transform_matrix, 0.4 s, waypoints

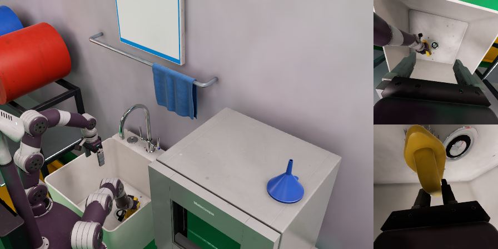R 549 138 636, 54 36 -76, -47 88 8, 30. L 395 190 1059, 0 0 -100, 0 100 0, 94. Camera -392 -1087 2308, 61 53 -59, 65 -76 -1
right matrix: -0.699 -0.470 0.538 0.549 -0.316 0.879 0.358 0.138 -0.641 0.080 -0.763 0.636; gripper: 0.030
left matrix: -1.000 0.000 0.002 0.395 0.000 1.000 0.001 0.190 -0.002 0.001 -1.000 1.059; gripper: 0.094

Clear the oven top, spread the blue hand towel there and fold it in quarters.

right matrix: -0.699 -0.469 0.541 0.548 -0.313 0.880 0.358 0.138 -0.643 0.081 -0.761 0.631; gripper: 0.000
left matrix: -1.000 0.000 0.003 0.395 0.000 1.000 0.002 0.190 -0.003 0.002 -1.000 1.059
